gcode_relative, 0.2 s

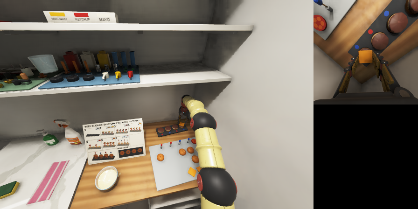R 810 -94 58, -1 0 -100, 51 86 -1, 46. Base. Camera 70 187 807, 82 -3 -57, -4 -100 0

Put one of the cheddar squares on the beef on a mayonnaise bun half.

G91 G1 X-0.3 Y0.2 Z-2.6 A0.4 B-0.3 C0.0 S61.4
